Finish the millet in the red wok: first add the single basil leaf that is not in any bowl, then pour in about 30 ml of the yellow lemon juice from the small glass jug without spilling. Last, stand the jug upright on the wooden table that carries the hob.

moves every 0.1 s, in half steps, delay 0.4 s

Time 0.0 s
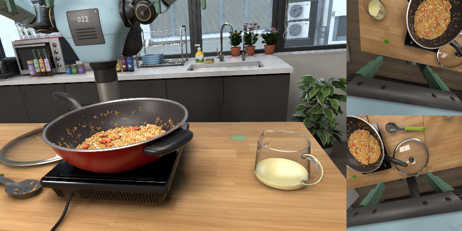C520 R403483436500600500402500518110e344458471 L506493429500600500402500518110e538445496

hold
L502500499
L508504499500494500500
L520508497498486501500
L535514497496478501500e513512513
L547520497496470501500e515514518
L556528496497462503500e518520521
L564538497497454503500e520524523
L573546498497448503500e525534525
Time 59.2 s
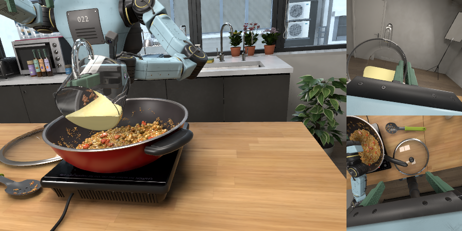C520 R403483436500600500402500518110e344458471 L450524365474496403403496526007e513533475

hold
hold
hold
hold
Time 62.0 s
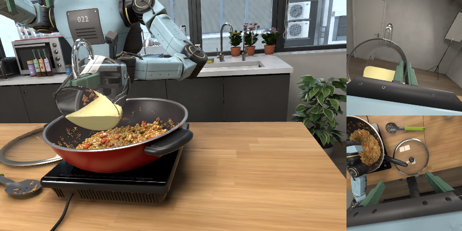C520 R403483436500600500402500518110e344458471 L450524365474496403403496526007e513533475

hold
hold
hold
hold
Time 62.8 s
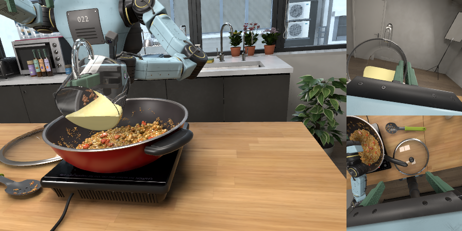C520 R403483436500600500402500518110e344458471 L450524365474496403403496526007e513533475

hold
L501496502
L501496502496500499500
L501496502
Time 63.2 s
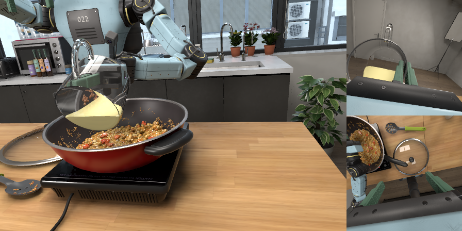C520 R403483436500600500402500518110e344458471 L450524365474496403403496526007e513533475

L499498503496500499500
L501494502494500500500
L501496502494500500500
L501496502494500502500
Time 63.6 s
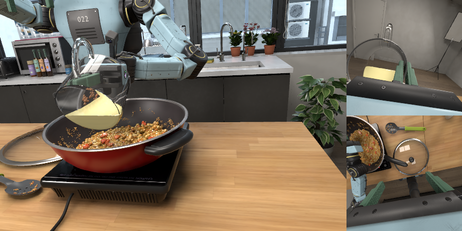C520 R403483436500600500402500518110e344458471 L450523365474495403403496526007e512533475

L501496502494500502500
L499496503496500499500
L499496504496500499500
L501496504496500499500
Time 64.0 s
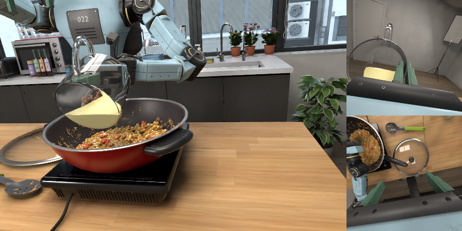C520 R403483436500600500402500518110e344458471 L450523366474492404404497526007e511535476

L501498502496500499500
Le501498497
hold
L500496500
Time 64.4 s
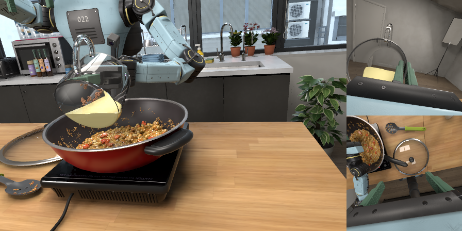C520 R403483436500600500402500518110e344458471 L450522366474489404404497526007e510537477

hold
hold
hold
hold
